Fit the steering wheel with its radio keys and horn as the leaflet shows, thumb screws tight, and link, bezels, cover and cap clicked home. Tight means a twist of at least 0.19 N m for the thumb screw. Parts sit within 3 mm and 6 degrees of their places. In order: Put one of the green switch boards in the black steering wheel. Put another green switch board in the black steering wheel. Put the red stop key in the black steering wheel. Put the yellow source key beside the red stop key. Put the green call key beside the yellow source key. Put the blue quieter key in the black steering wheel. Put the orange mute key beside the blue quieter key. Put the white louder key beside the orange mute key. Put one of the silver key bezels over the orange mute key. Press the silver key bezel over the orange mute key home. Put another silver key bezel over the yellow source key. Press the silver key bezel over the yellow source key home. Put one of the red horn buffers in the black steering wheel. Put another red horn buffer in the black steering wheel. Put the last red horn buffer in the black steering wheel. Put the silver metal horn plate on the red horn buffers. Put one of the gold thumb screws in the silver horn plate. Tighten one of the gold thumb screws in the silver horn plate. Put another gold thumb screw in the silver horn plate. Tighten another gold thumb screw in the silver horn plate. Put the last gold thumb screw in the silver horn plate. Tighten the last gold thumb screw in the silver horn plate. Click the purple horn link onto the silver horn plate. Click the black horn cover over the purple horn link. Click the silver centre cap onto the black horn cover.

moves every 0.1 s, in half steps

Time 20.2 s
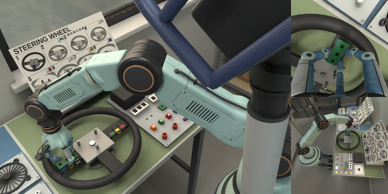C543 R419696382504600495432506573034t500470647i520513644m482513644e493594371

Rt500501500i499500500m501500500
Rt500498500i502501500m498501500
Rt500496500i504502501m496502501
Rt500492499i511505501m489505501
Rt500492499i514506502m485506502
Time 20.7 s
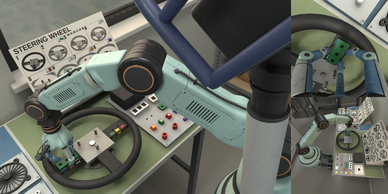C543 R419696382504600495432506573042t500465647i522515644m479515644e493594371

Rt500496500i515506502m483506502
Ri512505502m485505502
Rt500501500i510504502m488504502
Rt500501500m491503502
Ri506503501
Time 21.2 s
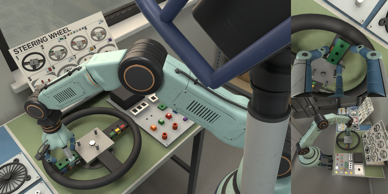C543 R419696382504600495432506573065t500462647i535520647m463520646e493594371

Rm496502502
Ri504502501m497501501
R499504499m498501501
R499500499i503502501m499501501
R499490499i503501501m500501501
R500474500m501500501
R501460501i499499500m504498500
R506448503i497498499m505498499
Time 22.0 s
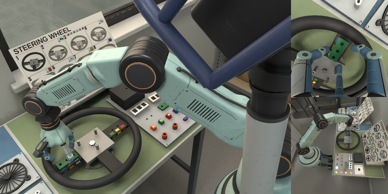C543 R420691382504600495432506573066t500462647i537521648m463521648e495591370

R518452513i496498499
R537464531i497499499
R552482544
R562492555
R567498558503500500500t500501500i499500500
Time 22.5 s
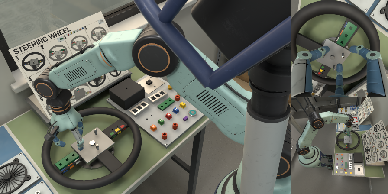C543 R430683391504600495432506573061t500462647i534519646m467519647e503582374

R567500558
R567500558
R570500558501500501500
R570500558
R570498558
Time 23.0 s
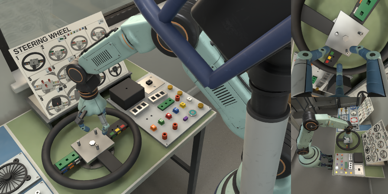C543 R449683407502600496432504573060t500463647i533519646m467519647e515574379

R570500558501500499500i499499500m501499500
R569500556
R570498558503500500500
R570498558
R569500556
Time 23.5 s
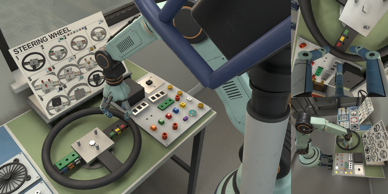C543 R468682423501600498432503573058t500463647i532518646m468519647e524569383

R569502559503498500500
R567500558
R570498558
R569500556
R570500558503500500500
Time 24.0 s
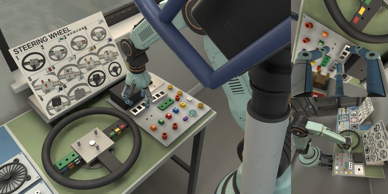C543 R486682438501600498431502572058t500463647i532518646m468518647e532567388

R570502558t500501500i499500500m501500500
R567502555
R562514549
R554534543
R540552534503500500500
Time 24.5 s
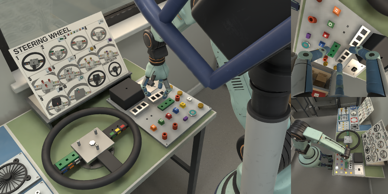C543 R504686452500600499431501572057t500464647i531518646m468518647e537568395

R526558525
R519556518
R515548513500500500500
R511536509
R507520504
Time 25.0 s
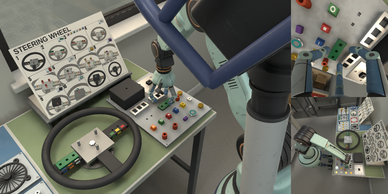C543 R509700457500600500431500572057t500464647i531518646m468518647e536575403

R504510502
hold
hold
hold
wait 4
R499504501
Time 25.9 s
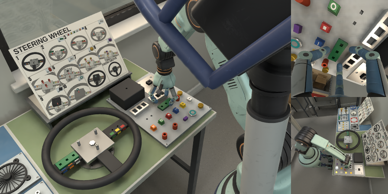C543 R510701458500600500431500572057t500464647i531518646m468518647e536575403

R499508501
R499510501
R499512501
R500514500
R500514500
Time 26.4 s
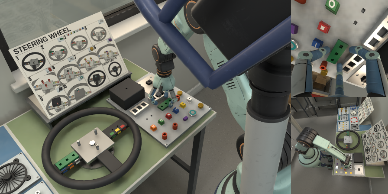C543 R509704458500600500431500572057t500464647i531518646m468518647e535577405

R500510500
R500508500
R500508500
R500506500
hold
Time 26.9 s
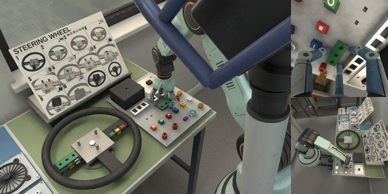C543 R509706458500600500431500572057t500464647i531518646m469518647e534578406

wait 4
R501502499
hold
hold
Rm500499500
hold
hold
Rt500505500i496497500m504497500
hold
Rt500505500
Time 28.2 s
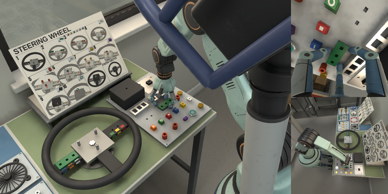C543 R510706458500600500431500572050t500467647i529517646m471517646e534578406

Rt500505500i496498500m504498500
Rt500505500i496498500m504498500
Rt500501500i496498500m504498500
Ri501500500m504497500
Rm504497500
Rt500503499i498498499m501499499
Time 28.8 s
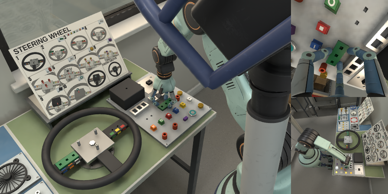C543 R510706458500600500431500572044t500469647i526516647m476515647e534578406

R500500500t500507498i493495498m504497498
R500498500t500509497i490494497m507495497
R500492500i492495497
R500488500i496496499m506494498
R500484500i499495500m502494499
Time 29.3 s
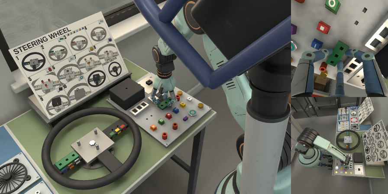C543 R510705458500600500431500572035t500471646i519514645m480514645e535577405

R500482500t500508498i501495500
R500482500
R500482500
R500484500t500507498i500495499m500494499
R500486500
